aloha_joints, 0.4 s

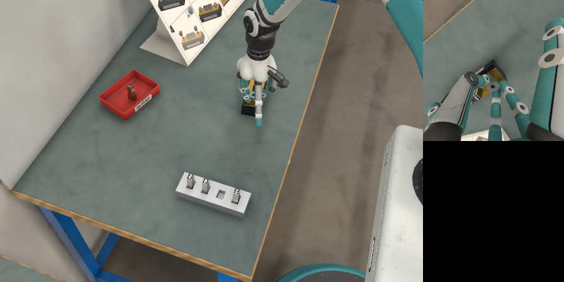R joints 41 56 92 1 32 -47, 484 -369 920, 0 1 -100, 100 8 0, 20, tips 0 -17 147, 112 -36 130, 13 11 153, -5 18 153, -113 -37 129. Torso joints 863. Base. Camera 305 443 1783, 21 -57 -80, -94 -35 0
[0.720, 0.978, 1.607, 0.014, 0.559, -0.817, 0.12, 0.000, -0.017, 0.147, 0.112, -0.036, 0.130, 0.013, 0.011, 0.153, -0.005, 0.018, 0.153, -0.113, -0.037, 0.129, 0.863, 0.000, 0.000, 0.000]

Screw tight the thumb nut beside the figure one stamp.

[0.719, 0.980, 1.603, 0.008, 0.560, -0.808, 0.04, 0.000, 0.005, 0.142, 0.112, -0.036, 0.129, 0.012, 0.015, 0.152, -0.011, 0.018, 0.153, -0.113, -0.037, 0.129, 0.863, 0.000, 0.000, 0.000]
